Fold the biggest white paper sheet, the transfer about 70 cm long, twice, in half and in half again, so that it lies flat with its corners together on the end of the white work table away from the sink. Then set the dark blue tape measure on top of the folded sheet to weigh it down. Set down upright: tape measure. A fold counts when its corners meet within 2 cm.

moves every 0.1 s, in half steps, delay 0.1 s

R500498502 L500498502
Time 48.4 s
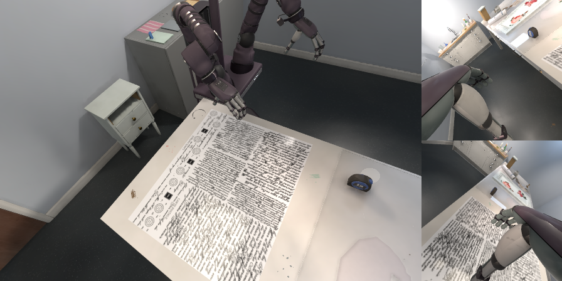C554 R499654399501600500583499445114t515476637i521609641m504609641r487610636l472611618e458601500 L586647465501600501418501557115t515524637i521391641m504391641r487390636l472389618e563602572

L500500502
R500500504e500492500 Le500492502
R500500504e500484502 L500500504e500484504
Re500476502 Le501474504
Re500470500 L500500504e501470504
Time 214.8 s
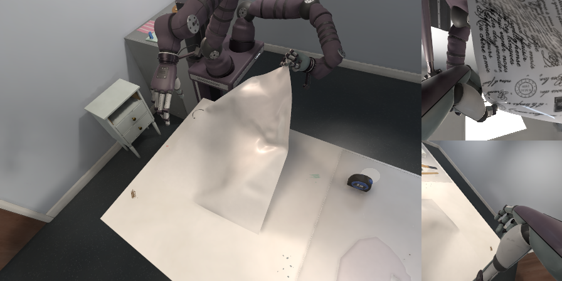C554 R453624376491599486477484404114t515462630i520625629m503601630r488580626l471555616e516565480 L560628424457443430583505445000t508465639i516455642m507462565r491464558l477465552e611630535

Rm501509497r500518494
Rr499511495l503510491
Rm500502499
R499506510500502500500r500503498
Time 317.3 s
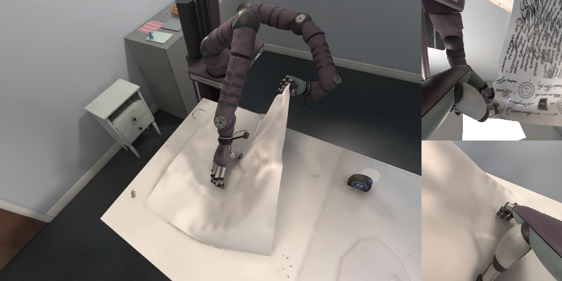C554 R499713355526594478445495417114t513452620i521634624m505632624r488634619l469634600e521592440 L558654416452443433583494445000t513466640i516457641m507462565r491464558l477465552e599641520

R513504496493500493500t503500500 L481496522490500483500
R515504496493500493500 L481498524490500485500
R513504496m498500501 L483498522490500485500
R513502496495502495500m498501500 L485498520490500487500
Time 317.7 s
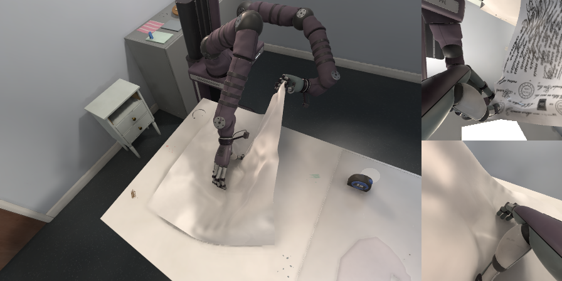C554 R501713353529592474445494416114t515452620i521634624m505632624r488634619l469634600e525594440 L554654420446444437582482446000t513466640i516457641m507462565r491464558l477465552e601635522

R513502496495502495500 L486496518490502487500
R510502497495502495500m498502500 L486498518491502489500
R508502497497502496500 L488496515493500489500
L493498511
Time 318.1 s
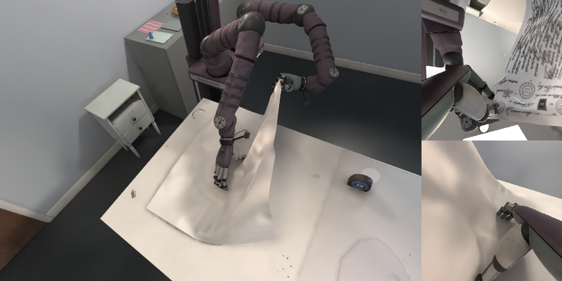C554 R503712352532591473445494417114t515452620i521634624m504633624r488634619l469634600e526595440 L552653423443444440581474447000t513466640i516458641m507462565r491464558l477465552e601632522

Rm499500500
hold
hold
Rr499499500
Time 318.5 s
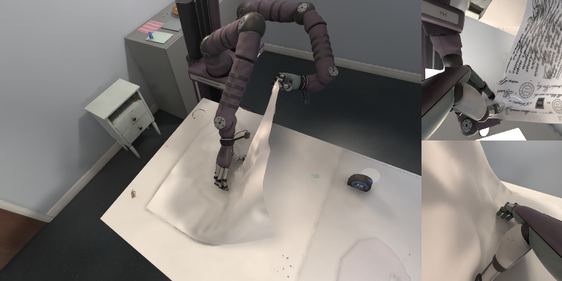C554 R503713352532590472445494417114t516452620i521634624m503634623r488635618l469634600e526596440 L551653423442445440580471448000t513466640i516458641m507462565r491464558l477465552e601630523

hold
R502502502m500499500
hold
Rr500499501
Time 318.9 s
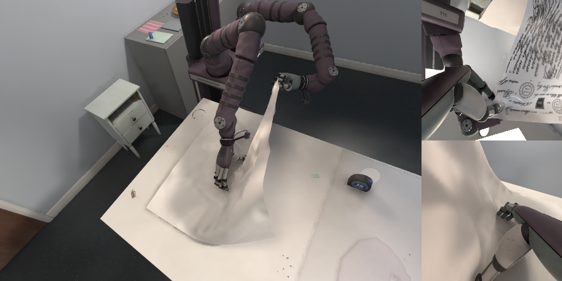C554 R503713352532590472445494417114t516452620i521634624m504634623r488634618l469634600e526596440 L551653423441445440580471448000t513466640i516458641m507462565r491464558l477465552e601630523

hold
Rt500501501
Rr499499501
hold
